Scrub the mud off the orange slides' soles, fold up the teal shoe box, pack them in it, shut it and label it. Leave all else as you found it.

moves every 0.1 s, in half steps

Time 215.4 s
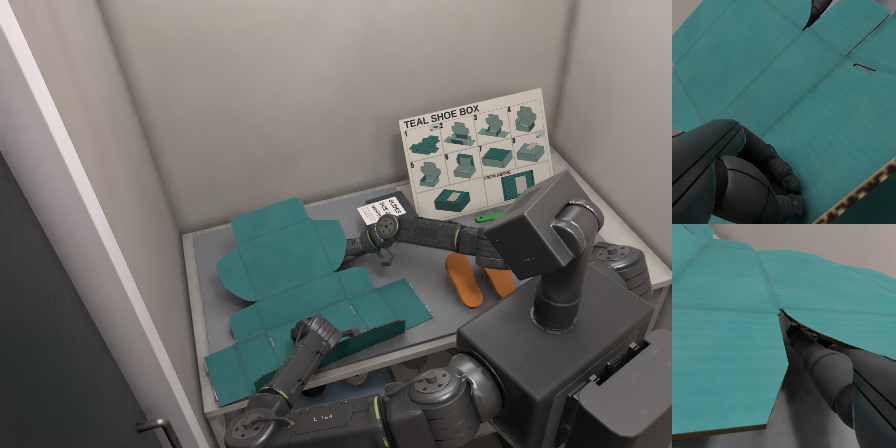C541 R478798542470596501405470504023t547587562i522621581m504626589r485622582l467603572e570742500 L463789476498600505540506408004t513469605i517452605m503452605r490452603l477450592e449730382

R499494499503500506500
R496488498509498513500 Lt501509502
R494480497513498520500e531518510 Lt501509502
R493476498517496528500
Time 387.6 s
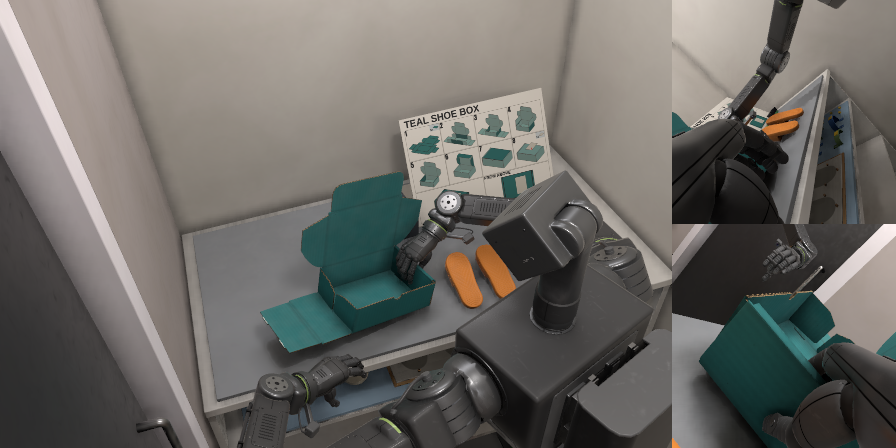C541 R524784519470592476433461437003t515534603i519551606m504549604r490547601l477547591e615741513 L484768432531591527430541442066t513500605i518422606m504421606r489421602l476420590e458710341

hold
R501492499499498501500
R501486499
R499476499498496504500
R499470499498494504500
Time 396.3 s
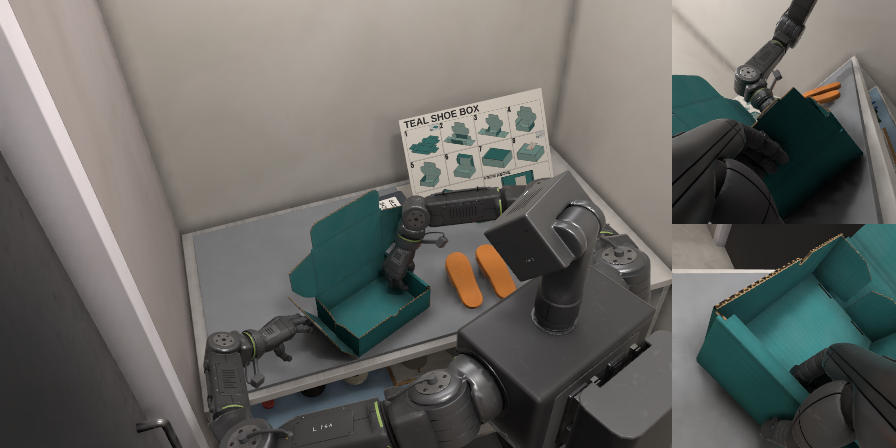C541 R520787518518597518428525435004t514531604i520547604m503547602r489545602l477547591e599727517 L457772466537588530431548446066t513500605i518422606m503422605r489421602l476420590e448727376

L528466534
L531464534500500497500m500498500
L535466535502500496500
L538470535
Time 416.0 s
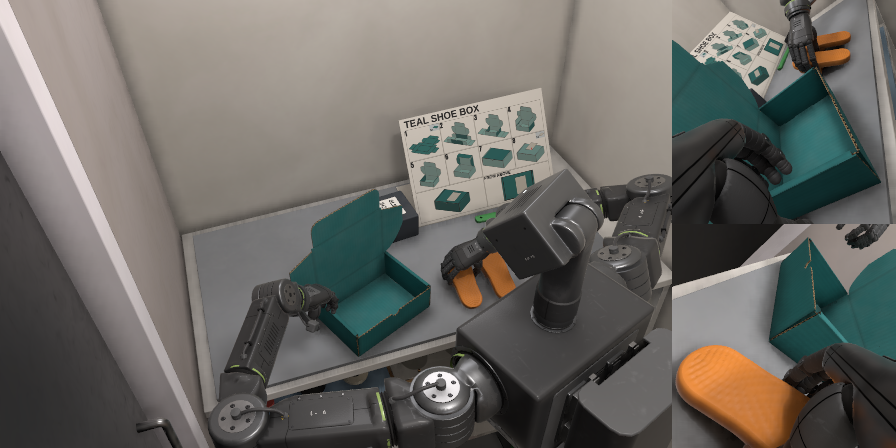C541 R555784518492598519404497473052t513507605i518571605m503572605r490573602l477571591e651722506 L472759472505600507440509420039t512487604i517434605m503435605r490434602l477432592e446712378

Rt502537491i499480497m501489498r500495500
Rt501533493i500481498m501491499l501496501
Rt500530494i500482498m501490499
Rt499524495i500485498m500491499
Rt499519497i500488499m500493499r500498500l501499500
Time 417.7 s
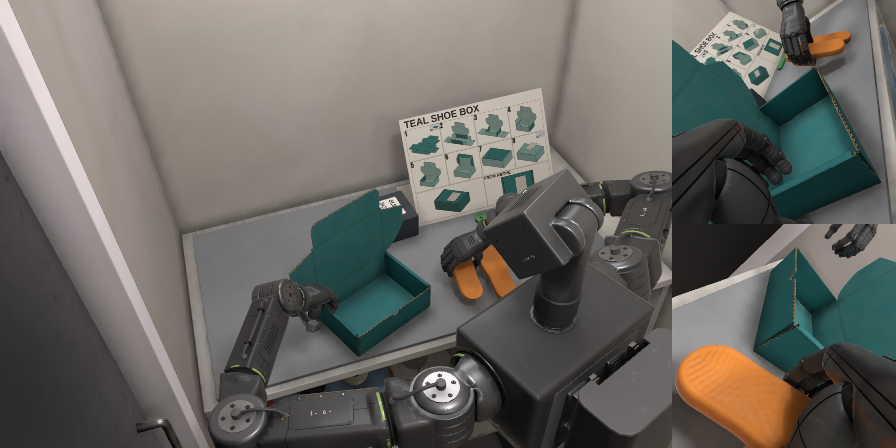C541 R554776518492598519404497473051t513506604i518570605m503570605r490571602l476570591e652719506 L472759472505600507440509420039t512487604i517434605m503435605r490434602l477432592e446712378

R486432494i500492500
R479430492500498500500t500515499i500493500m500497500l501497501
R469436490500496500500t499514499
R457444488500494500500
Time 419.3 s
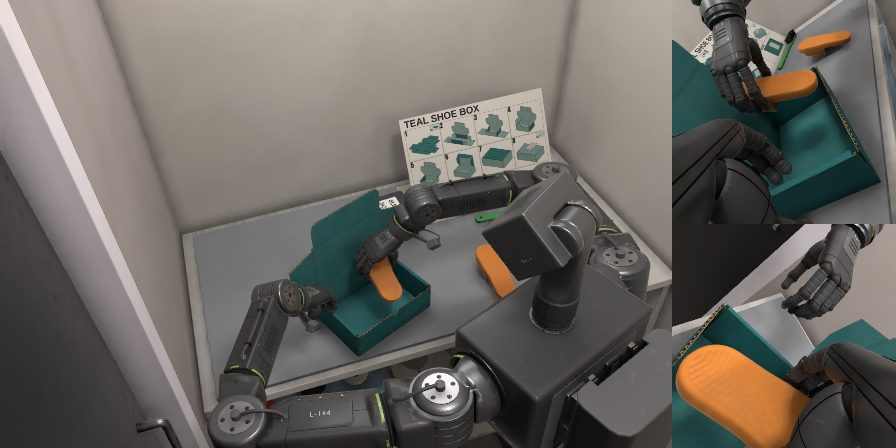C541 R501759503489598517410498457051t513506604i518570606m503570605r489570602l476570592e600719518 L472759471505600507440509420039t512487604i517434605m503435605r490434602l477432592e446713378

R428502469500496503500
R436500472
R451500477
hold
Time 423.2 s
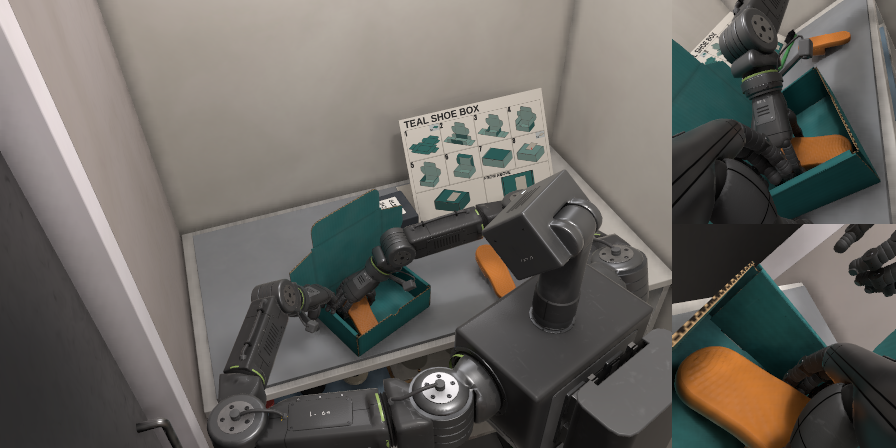C541 R489784498488598517410497456055t513504604i518571606m503571605r489571602l477571591e587731513 L472759471505600507440509420039t512487604i517434605m503435605r490434602l477432592e446712378

Rt500498500i500503500m500503500r500503500l500503500
Rt500495500i500506500m500507500r500506500l500506499
Rt500493500i500508500m500509500r500508500l500509498
Rt500496500
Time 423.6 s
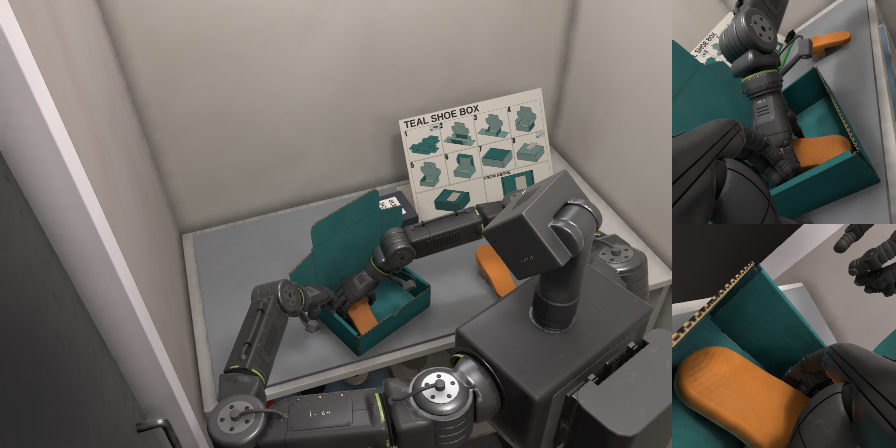C541 R489784498488598517410497456066t513499605i518578606m503578606r489578602l477578590e587731513 L472759471505600507440509420039t512487604i517434605m503435605r490434602l477432592e446712378

hold
hold
Rm501500500
R503496500
R504488499
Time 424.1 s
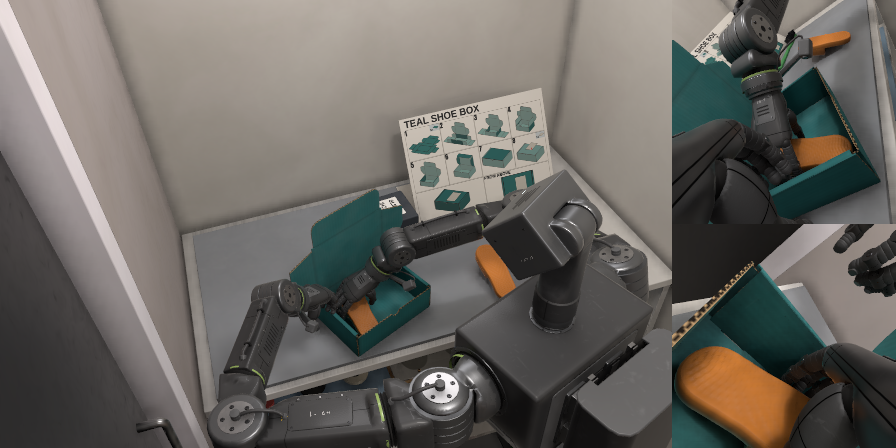C541 R489784498488598517410497456070t512498604i518580606m504581606r489581602l477582589e587731513 L472759471505600507440509420039t512487604i517434605m503435605r490434602l477432592e446712378

R504476499
R504462499
R506450500
R507442499
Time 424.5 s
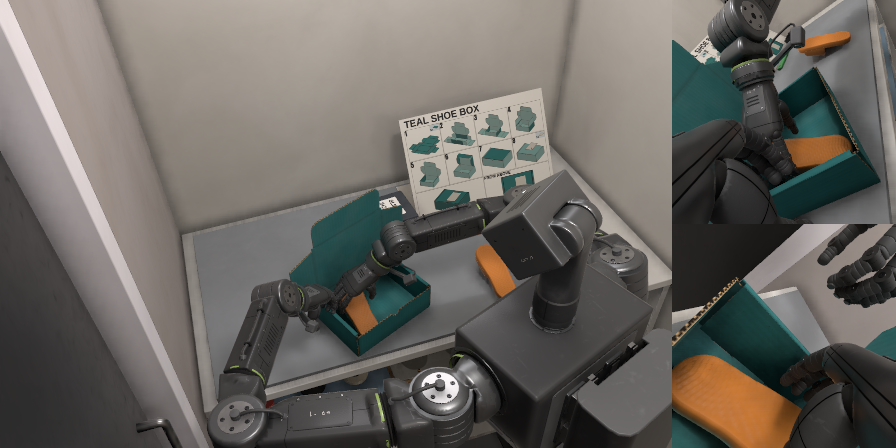C541 R489778498488598517410497456070t512498604i518580606m504581606r489581602l477582589e588729514 L472759471505600507440509420039t512487604i517434605m503435605r490434602l477432592e446712378

R507438496
R506438497
R506446500
R506462500
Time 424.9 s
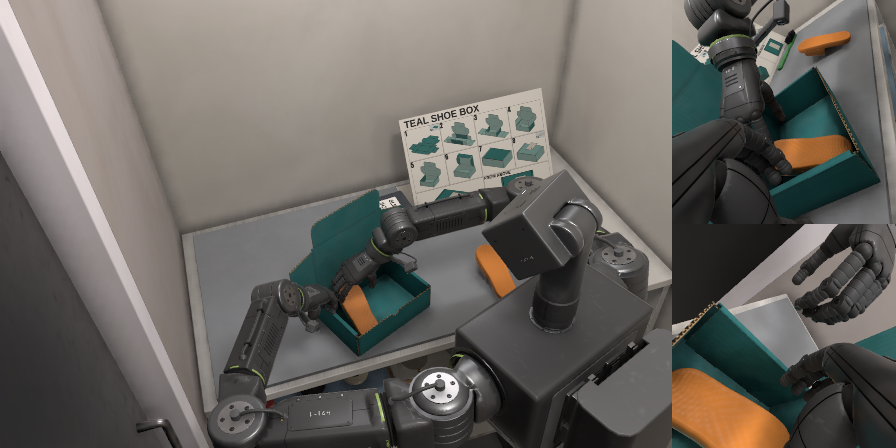C541 R490768498488598517410496456070t512498604i518580606m504581606r489581602l477582589e589725515 L472759471505600507440509420039t512487604i517434605m503435605r490434602l477432592e446712378

hold
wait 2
R503498500
hold
R511494503
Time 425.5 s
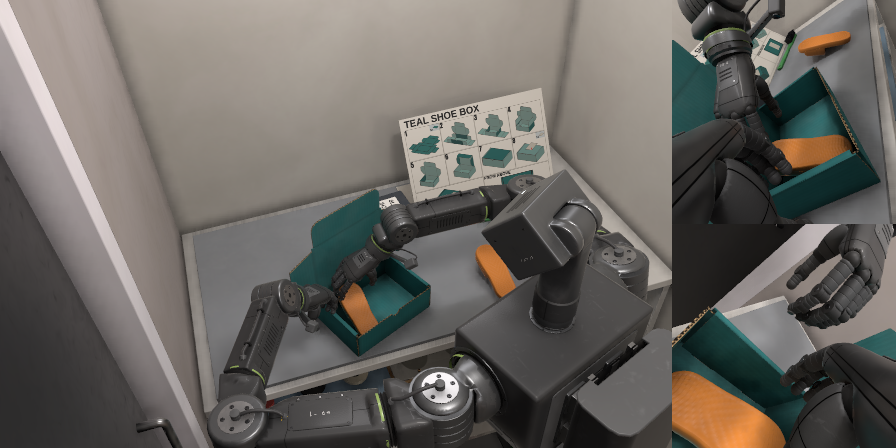C541 R490766498488598517410497456070t512498604i518580606m504581606r489581602l477582589e589723515 L472759471505600507440509420039t512487604i517434605m503435605r490434602l477432592e446712378

R528488510500502500500e524486508
R549482518
R570480523500504500500
R582484527
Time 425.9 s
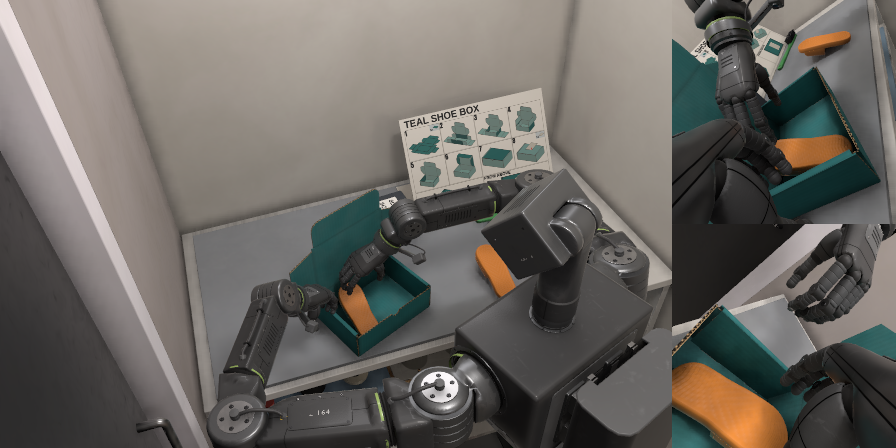C541 R496764500488598517410496457070t512498604i518580606m504581606r489581602l477582589e595721517 L472759471505600507440509420039t512487604i517434605m503435605r490434602l477432592e446712378

R588490528501504499500
R595496529500504497500
R602500531500506497500
R611500531499506499500
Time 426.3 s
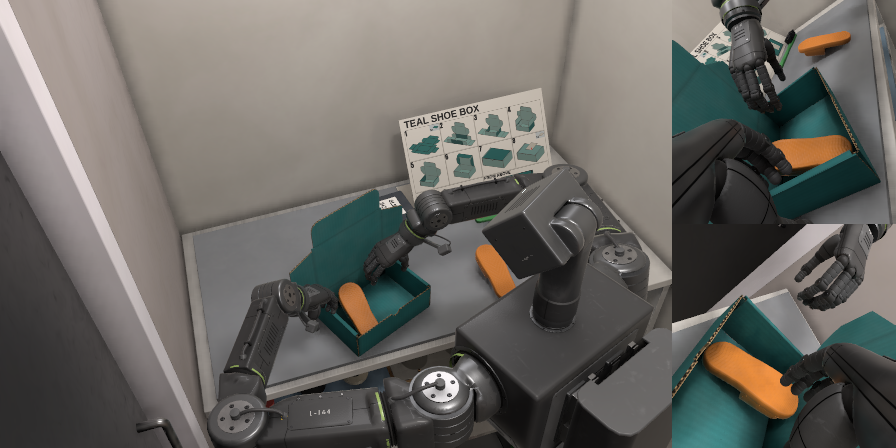C541 R511763505489598518409497459070t512498604i518580606m504581606r489581602l477582589e610721519 L472759471505600507440509420039t512487604i517434605m503435605r490434602l477432592e446712378

R618500533499506499500
R625500535499506499500
R629502536500508497500e624484472
R632504536
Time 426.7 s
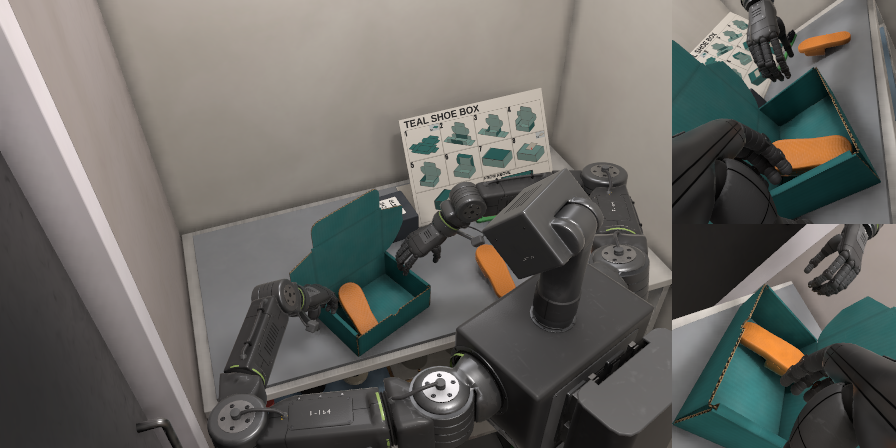C541 R531763511490598518407497463070t512498604i518580606m504581606r489581602l477582589e631719516 L472759471505600507440509420039t512487604i517434605m503435605r490434602l477432592e446712378

R629504533500506497500
R625504529499506499500
R619506529
R616510529500504497500
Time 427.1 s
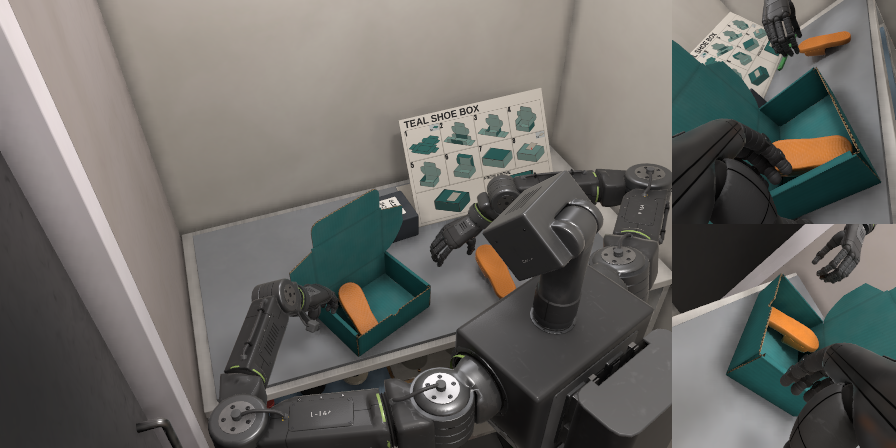C541 R551764517491598519406497466070t512498604i518580606m504581606r489581602l477582589e650717508 L472759472505600507440509420039t512487604i517434605m503435605r490434602l477432592e446713378

R614516529501504499500
R606524527
R594536522
R573544517499502499500
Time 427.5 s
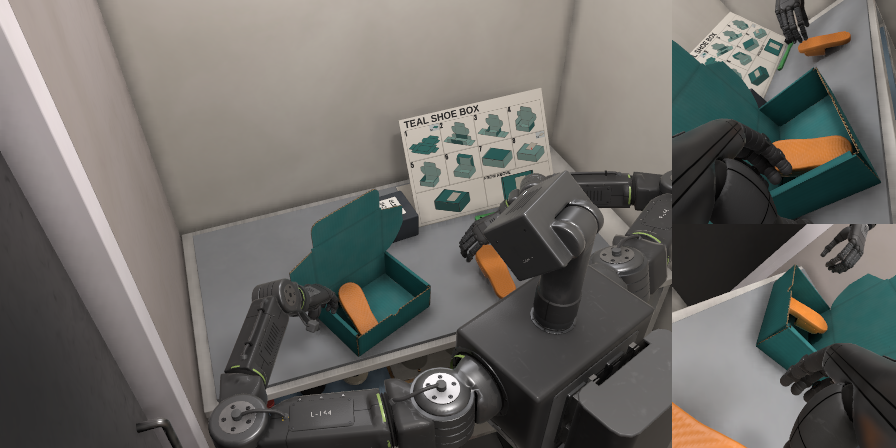C541 R569768522491598519405498467070t512498604i518580606m504581606r489581602l477582589e663714498 L472759472505600507440509420039t512487604i517434605m503435605r490434602l477432592e446713378

R552552512
R531554507
R517552504
R508548503
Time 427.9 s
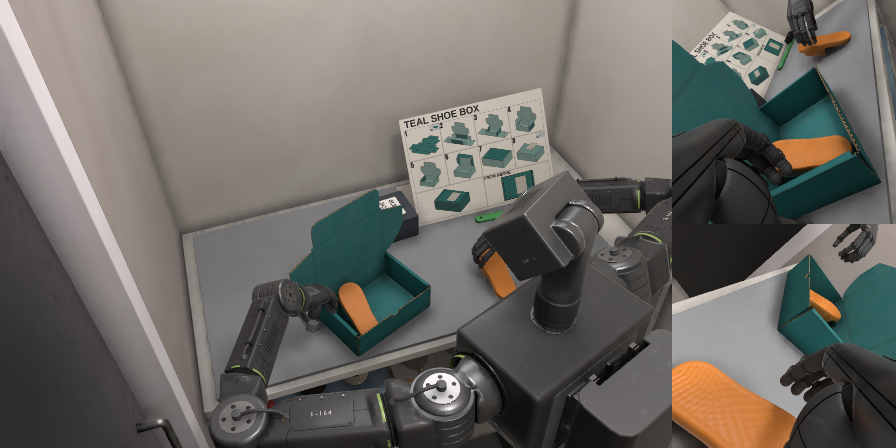C541 R576777523492598519405498468070t512498604i518580606m504581606r489581602l477582589e666714495 L472759472505600507440509420039t512487604i517434605m503435605r490434602l477432592e446713378

R504542502
R503536500
R501530499
R501520499
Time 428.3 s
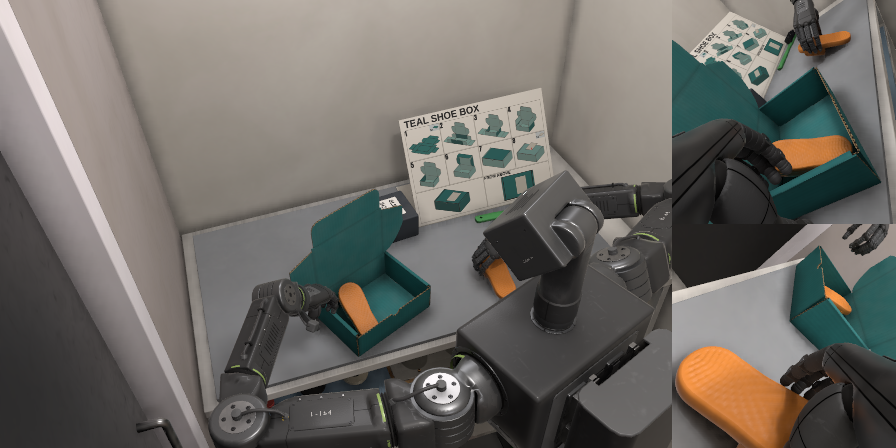C541 R576783524492598519405498468070t512498604i518580606m504581606r489581602l477582589e665716496 L472759472505600507440509420039t512487604i517434605m503435605r490434602l477432592e446713378

R501512499
hold
hold
hold
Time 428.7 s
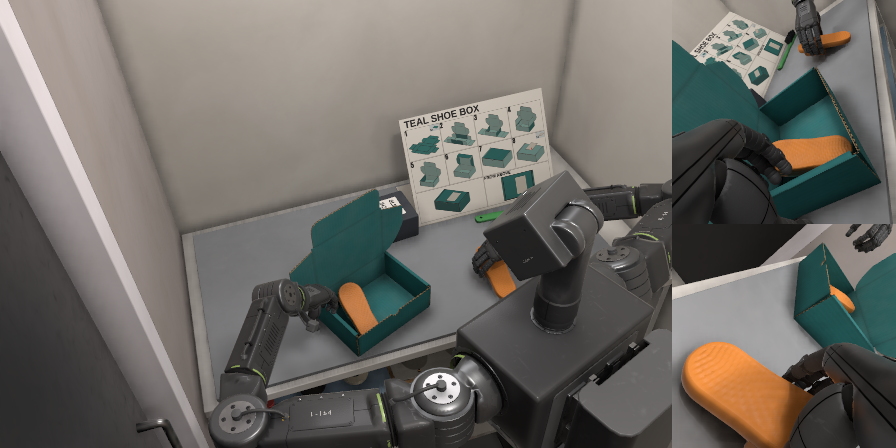C541 R576785524492598519405498468070t512498604i518580606m504581606r489581602l477582589e664716496 L472759472505600507440509420039t512487604i517434605m503435605r490434602l477432592e446713378

R500498497
Rt500503500i500498500m500498500r500497500l500498501
Rt500508500i500493500m500492500r500491500l500493503
R500496497t500506500i500496500m500496500r500495500l500493502
R499496496t500510500i500496500m500498499r500496500l500496501
R497496497t501523498i499489500m500494499r500496500l500497500
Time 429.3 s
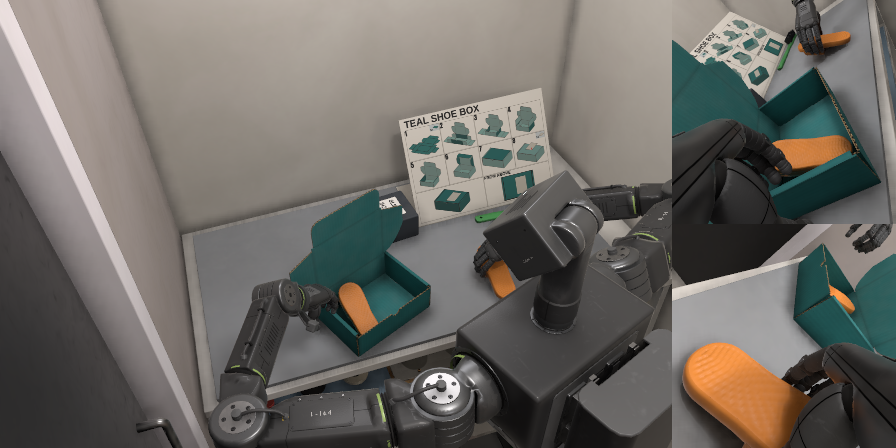C541 R576785524492598519405498468058t513505605i518575606m504576605r489575602l477574591e664716496 L472759472505600507440509420039t512487604i517434605m503435605r490434602l477432592e446713378

R497496497t502535493i499481499m500490499l500498500
R497496497t502534491i499480498m500490499r500494500l500496501
Ri500478497m500489499l501495501
Rt500529493i500480498
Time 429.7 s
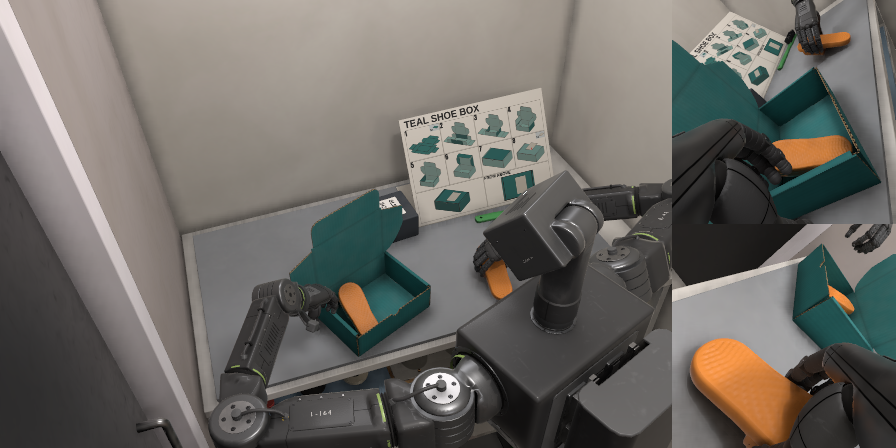C541 R576784524492598519405498468050t515511605i517573606m503573605r489572602l476573592e664716496 L472759472505600507440509420039t512487604i517434605m503435605r490434602l477432592e446713378

Rt499524495i500484498m500492499l501497501
Rt498519497i500488499m500494500r501497500l501498500
Rt497514498i500491500m500496500r501498500l501499500
Rt496510499i500494500m500498500r500499500
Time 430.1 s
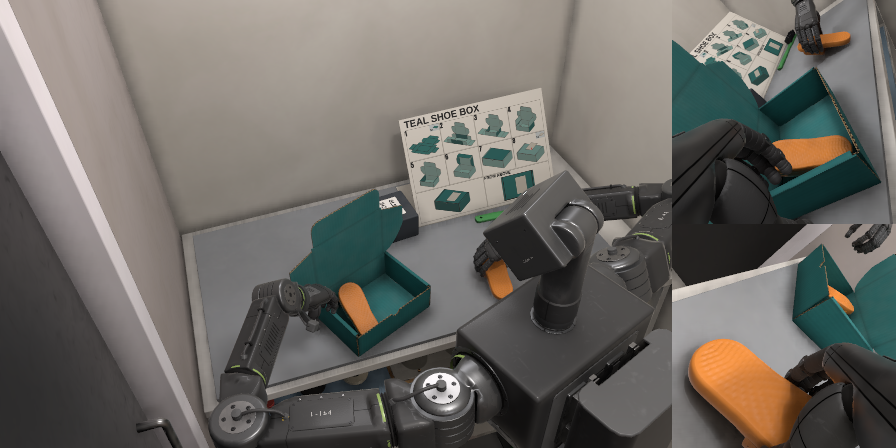C541 R576784524492598519405498468051t514509605i517572605m503572605r490572602l476572592e664716496 L472759472505600507440509420039t512487604i517434605m503435605r490434602l477432592e446713378

Rt496508499i501495500m500499500
Rr500499500
R499498496t499514499i500493500m500497500
Rt500519498i500491500m500496500
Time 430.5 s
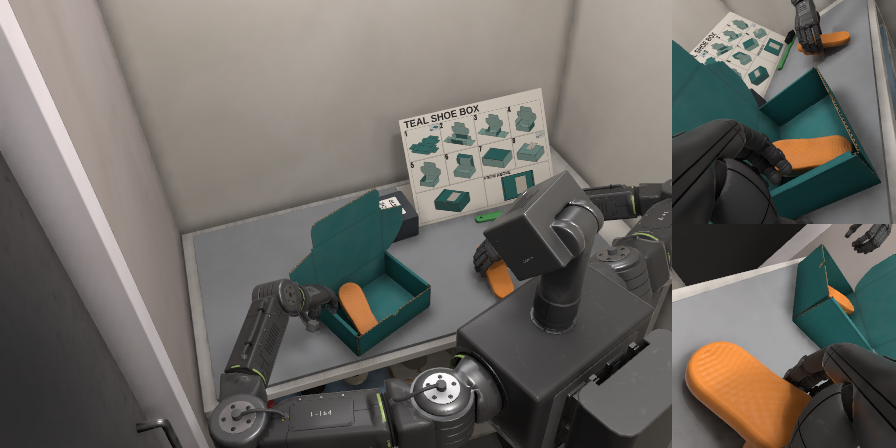C541 R576784523492598519405498468052t512508604i518572605m503572605r489572602l477573591e664716496 L472759472505600507440509420039t512487604i517434605m503435605r490434602l477432592e446713378

hold
Rm500496499r500498500
Rt500517498
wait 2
R501492499
R501484499
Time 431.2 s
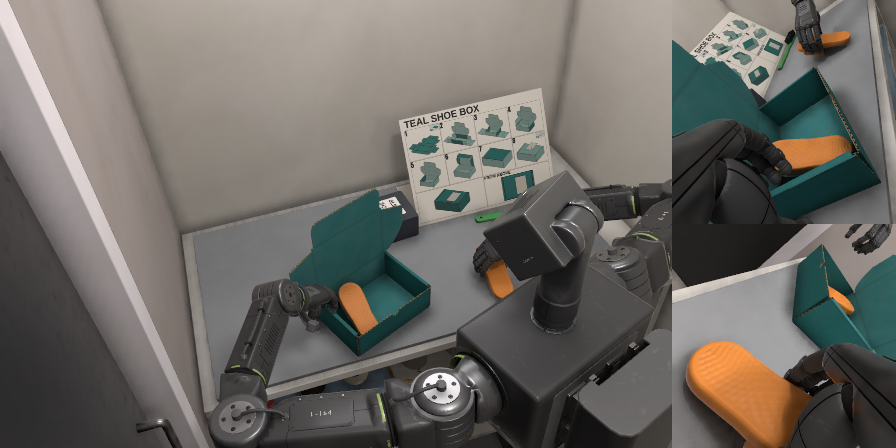C541 R575784523492598519405498468051t512508604i518572606m503572605r489572602l477573591e664716496 L472759472505600507440509420039t512487604i517434605m503435605r490434602l477432592e446713378

R500474500
R499466499
R493456495
R489446494
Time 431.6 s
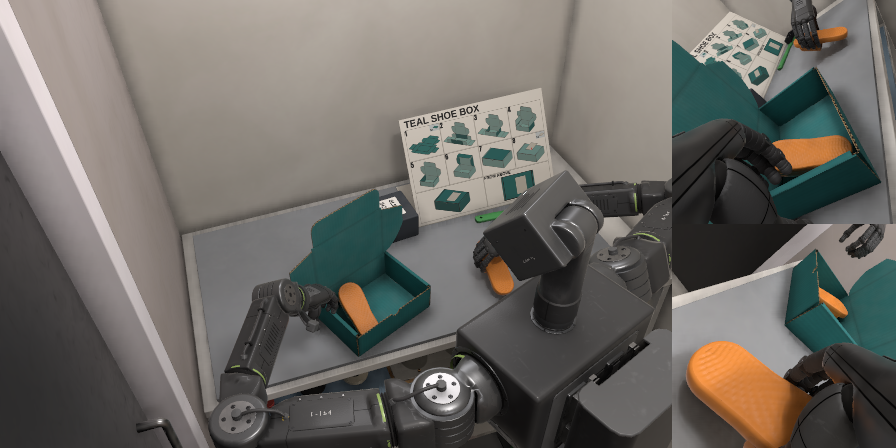C541 R575779523492598519405498468051t512508604i518572606m503572605r489572602l477573591e665715496 L472759472505600507440509420039t512487604i517434605m503435605r490434602l477432592e446713378

R479436492
R472430490
R459428488
R448430485500498500500e471494530
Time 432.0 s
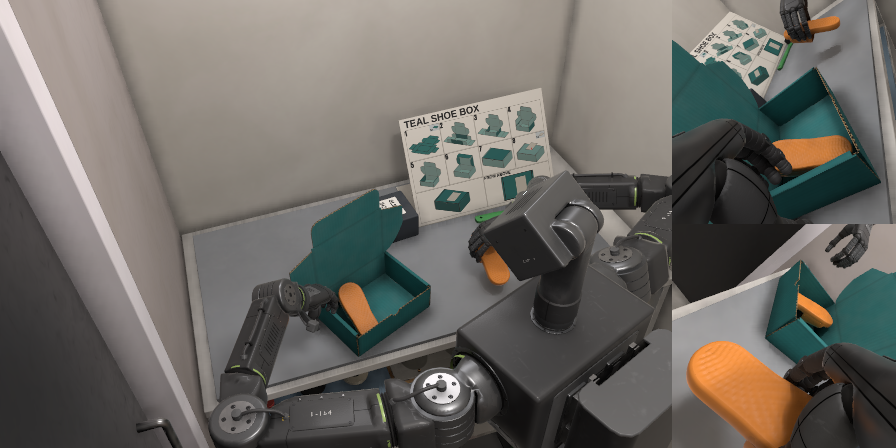C541 R571768522492598519405498468051t512508604i518572606m503572605r489572602l477573591e664714497 L472759472505600507440509420039t512487604i517434605m503435605r490434602l477432592e446713378

R433438483t501517498l500498501
R422452480500496500500
R410468479500494500500
R402482479501494501500
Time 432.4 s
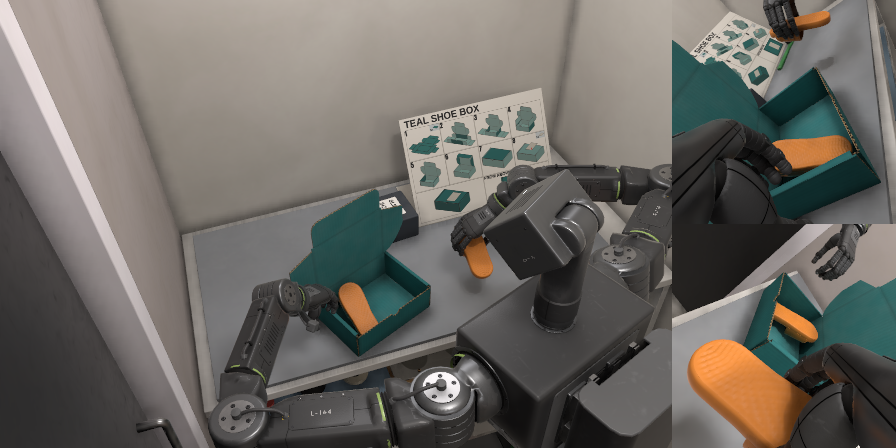C541 R558760519492598519406499466051t513508604i518572606m503572605r489572602l476573592e655714504 L472759472505600507440509420039t512487604i517434605m503435605r490434602l477432592e446712378

R392492477501494501500i499491499l501499500e406512557
R383496477501494501500
R379498478501494501500
R379500481501492501500t499516499i500492500
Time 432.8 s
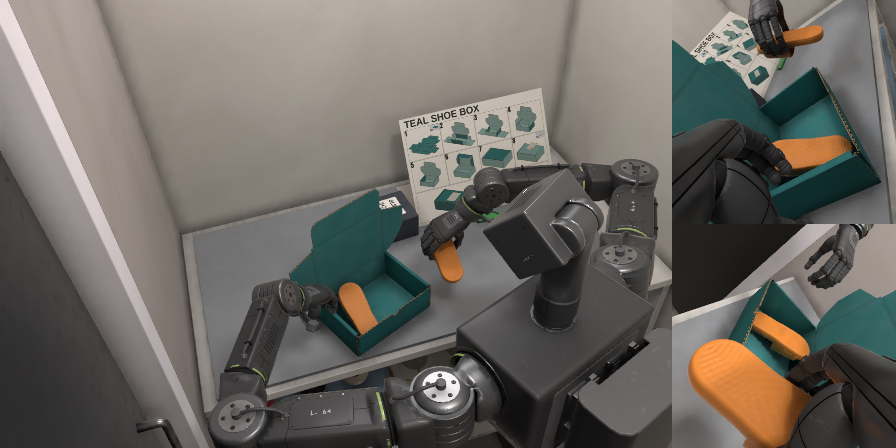C541 R540759516491598518407499463051t513509604i517572605m503572605r489572602l477573592e638716513 L472759472505600507440509420039t512487604i517434605m503435605r490434602l477432592e446712378

R380500483501492501500t499515499m501497500l500499500
R383502485501492501500t499514499e380506526
R392502486t499516498
R400502486501496501500t499518498i500490500m500496500l500498500
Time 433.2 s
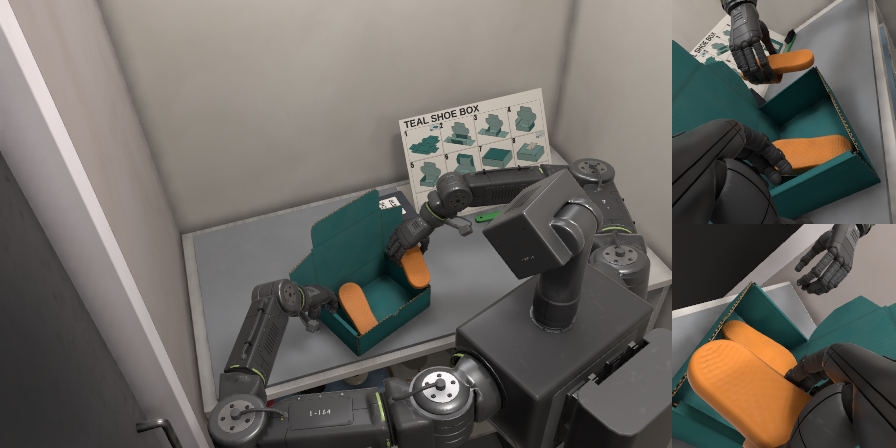C541 R520759514491598518409499459051t513509605i518572605m504572605r489572602l476573591e619718518 L472759472505600507440509420039t512487604i517434605m503435605r490434602l477432592e446712378

R414500487t499519497
R431500485
R457500488i500490499l501497501
hold
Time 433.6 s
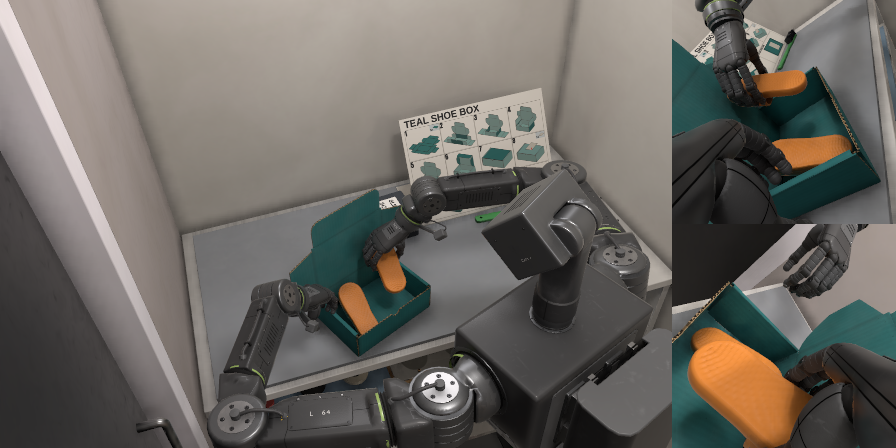C541 R507760512491598518409499458051t513509604i518572606m504572605r489572602l476573591e606718519 L472759471505600507440509420039t512487604i517434605m503435605r490434602l477432592e446712378

Rt499517498m500495499
Rt499516498i500491499m500496499l500498500
Rt499514499i500492500l500499500
Rt499513499i500493500m500497500
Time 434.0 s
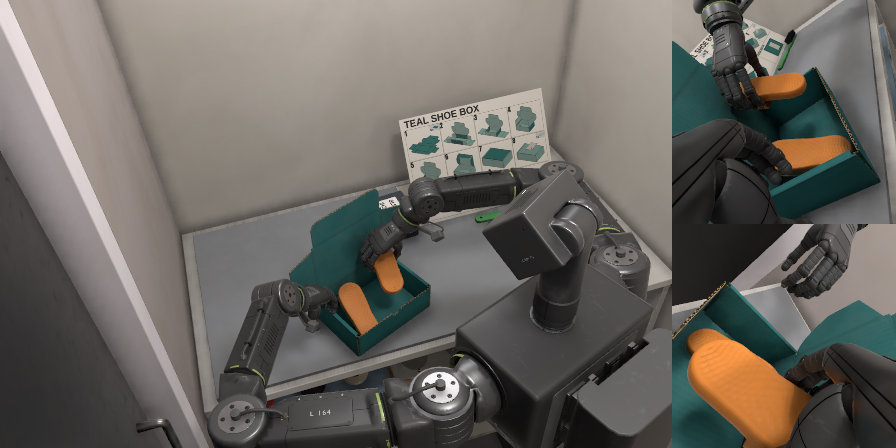C541 R506760512490598519409499458051t513509604i518572605m504572605r489572602l476573591e605719519 L472759471505600507440509420039t512487604i517434605m503435605r490434602l477432592e446712378

Rt499512499l501498500
Rt499514499
R503498500t499515499
Ri500492500l500497501
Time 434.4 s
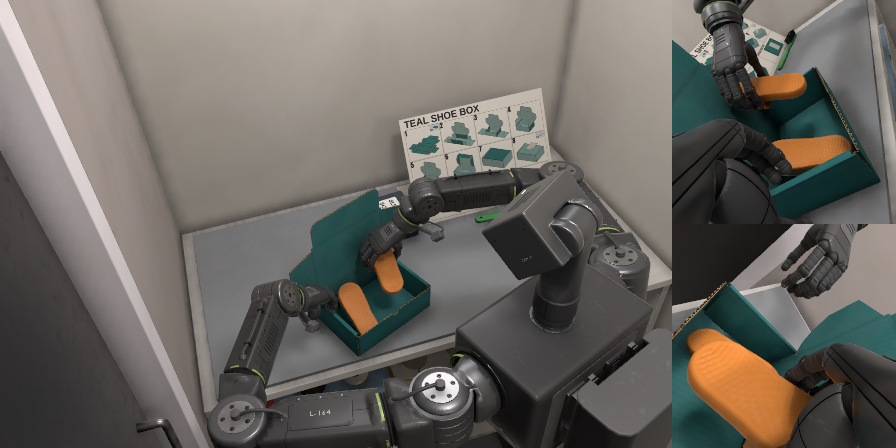C541 R506760512490598519409499458051t513508605i518572605m504572605r489572602l477573591e605719519 L472759471505600507440509420039t512487604i517434605m503435605r490434602l477432592e446712378

Rt499516498
Rt499517498i499491500m500496499
Rt499518497l500498500
R503500500
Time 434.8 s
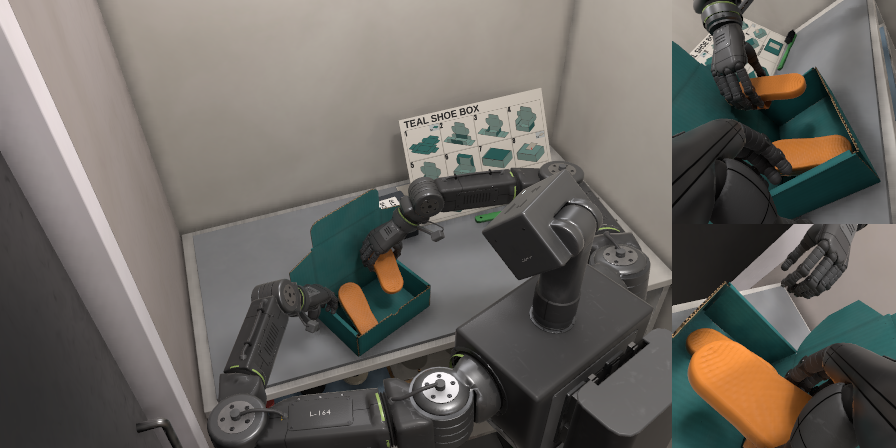C541 R506760512490598519409499458051t513509604i517572606m503572605r489572602l476572591e605719519 L472759471505600507440509420039t512487604i517434605m503435605r490434602l477432592e446712378

Rt499518498
R503506497499498501500t499516498l501497501
R502516496499496501500
R502532496500494500500t498515499
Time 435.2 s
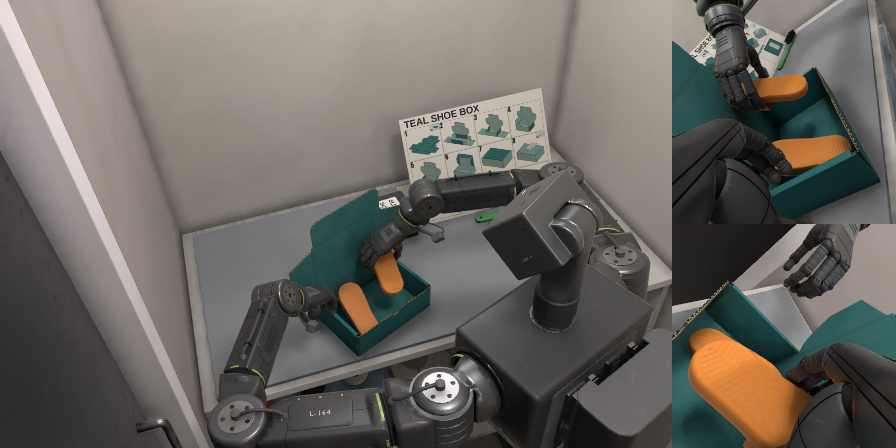C541 R506761512489598518410498457051t513509604i517572606m503572605r489572602l476572592e606719519 L472759471505600507440509420039t512487604i517434605m503435605r490434602l477432592e446712378

R502546496500494500500t498514499i501492500m501497500l501499500
R503554497500494500500
R504558496500494500500t499517498i500492500m500496500
R503558497t499520497i500491499l500498501e496524496
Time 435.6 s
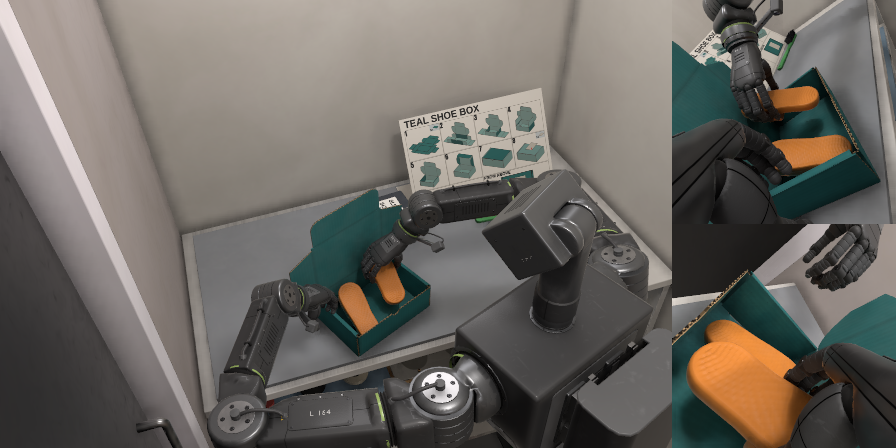C541 R506770511489598517411498454051t512508605i518572606m504572605r489572602l477573591e605724518 L472759471505600507440509420039t512487604i517434605m503435605r490434602l477432592e446712378

R503560497i500490499
R502558496
R502552496t500517498i500491500l500498500
R501544499t499515498i500492500l501499500
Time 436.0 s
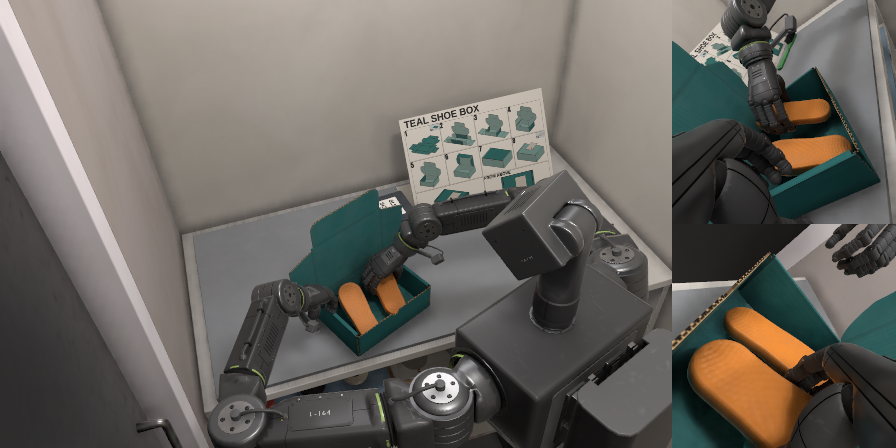C541 R506780511489598517412499453051t512509604i518572605m503572605r489572602l476573592e605728517 L472759471505600507440509420039t512487604i517434605m503435605r490434602l477432592e446713378

R501532499t499514499
R501522499i500492500m501497500l500498500
R504514499
Rt500516498m500497499
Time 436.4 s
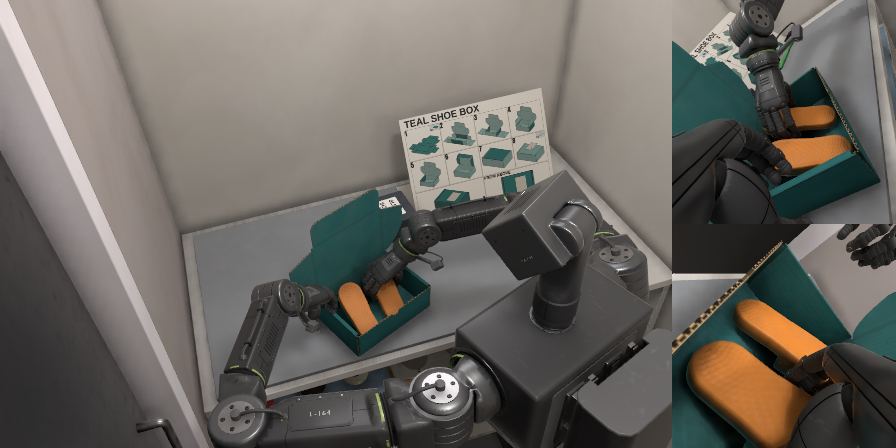C541 R506784511489598517412498453051t512508605i518572606m504572605r489572602l476573591e604730517 L472759471505600507440509420039t512487604i517434605m503435605r490434602l477432592e446713378

Rt500518498i499491500m500496499l500497501
Rt500519497
hold
Ri500490499l501498500
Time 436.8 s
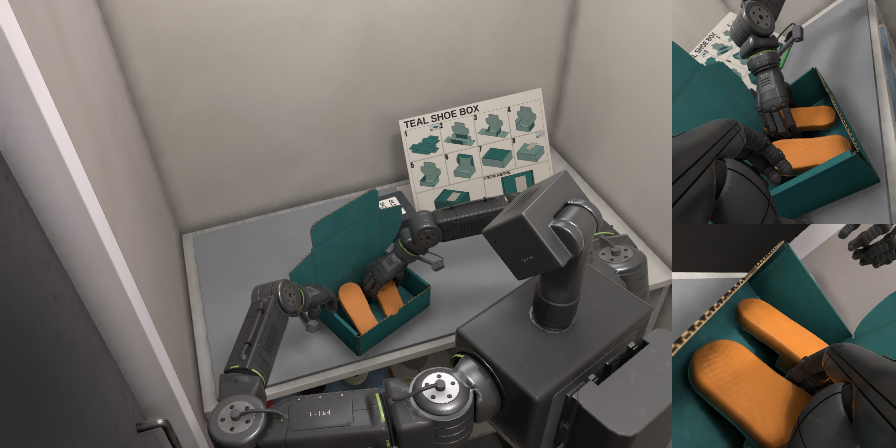C541 R506784511489598517412498453050t513509604i517572606m504572605r489572602l476573591e605730516 L472759471505600507440509420039t512487604i517434605m503435605r490434602l477432592e446713378

hold
R501500499t499513499i500493500m500497500l501499500
Rt500504500i500498500m500499500r500499500l500499500
Rt500499500i500501500m500501500r500501500l500500501
Rt500499500i500501500m500501500r500502500l500499501
Rt500499500i500502500m500502500r500503500l500502500
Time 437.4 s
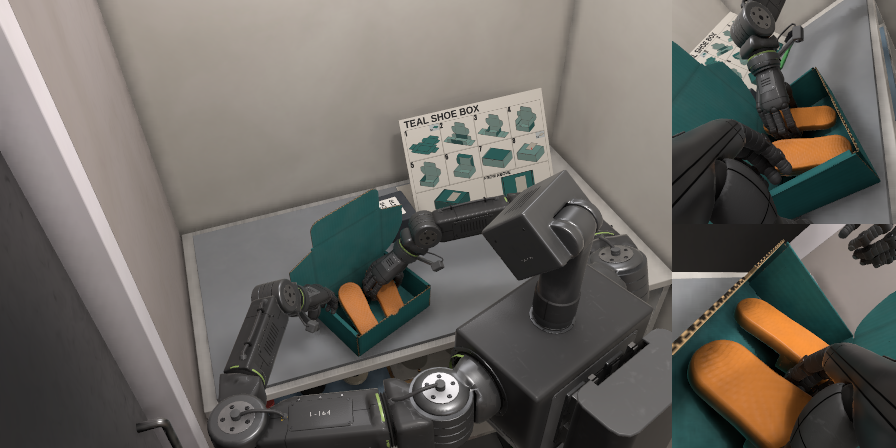C541 R506784511489598517412498453054t513506604i518574605m504573605r489573602l476574592e604730516 L472759471505600507440509420039t512487604i517434605m503435605r490434602l477432592e446713378

Rt500499500i500503500m500503500r500503500l500501500
Rt500494500i500506500m500506500r500505500l500504499
Rt500491500i500507500m500507500r500507500l501506498
Ri500504500m500505500r500505500l501507497
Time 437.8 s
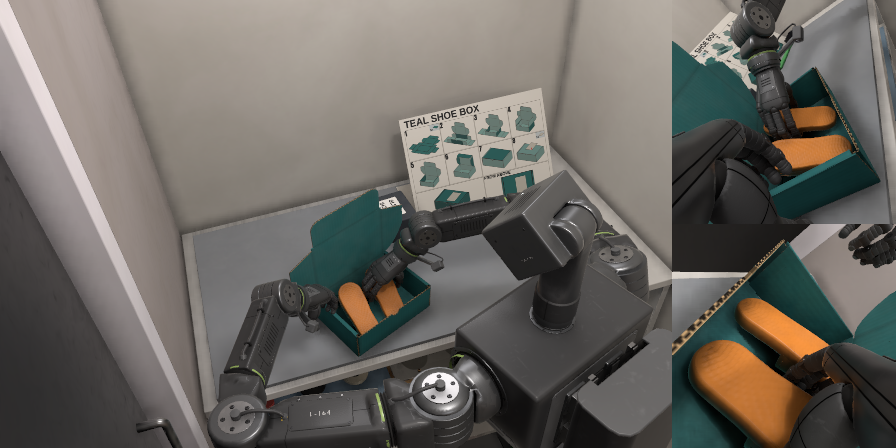C541 R506785511489598517412498453068t513500605i518581606m504580605r489580602l477579590e604730516 L472759471505600507440509420039t512487604i517434605m503435605r490434602l477432592e446713378

Rt500496500m500502500l500504498
hold
hold
R501496499
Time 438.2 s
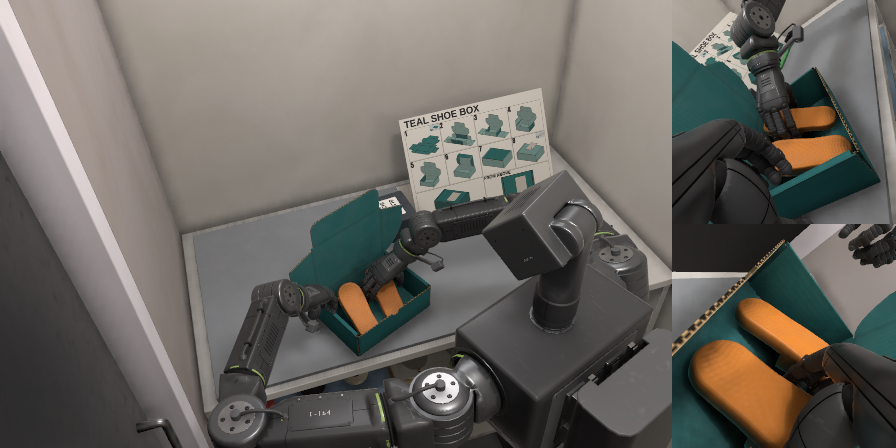C541 R506785511489598517412498453071t513497604i518581606m504581605r489581602l477580590e605730516 L472759471505600507440509420039t512487604i517434605m503435605r490434602l477432592e446713378

R501488499t500501500
R503478497
R503464497
R503452497
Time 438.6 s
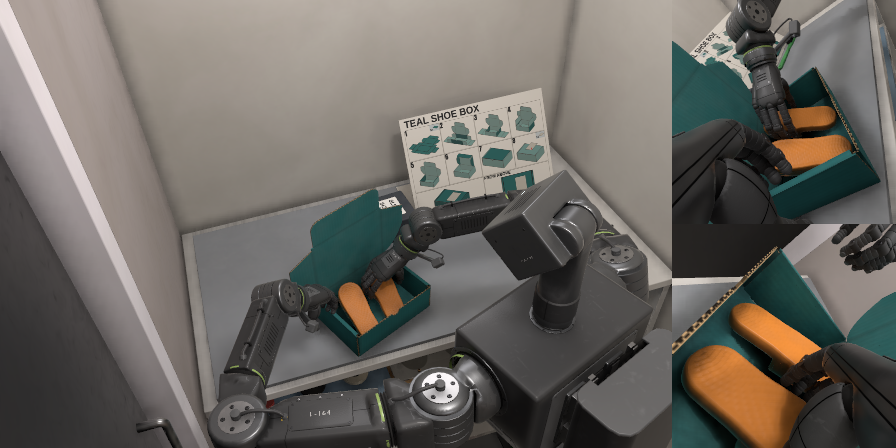C541 R506781511489598518412498453070t513498605i518581606m504581605r489581602l477580590e605729517 L472759471505600507440509420039t512487604i517434605m503435605r490434602l477432592e446713378

R503438497
R503430497e500464508
R503430494
R503436494
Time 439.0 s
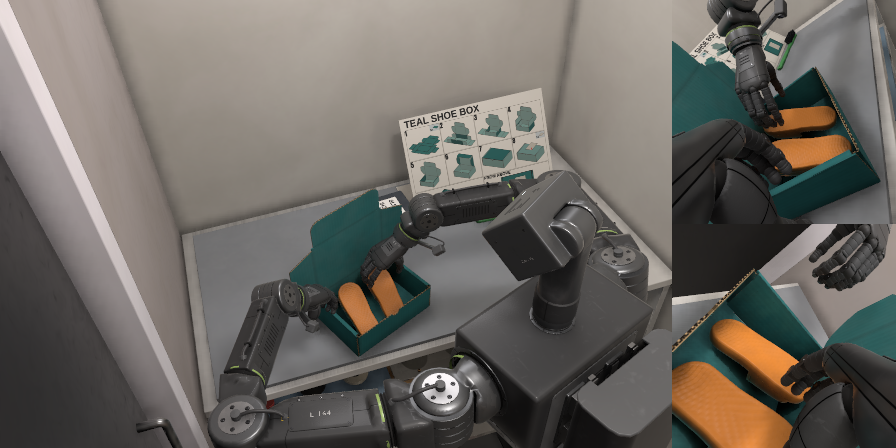C541 R507770511489598518412498453070t513498605i518581606m504581605r489581602l477580590e605724518 L472759471505600507440509420039t512487604i517434605m503435605r490434602l477432592e446713378

R502456496
R503476497
hold
hold
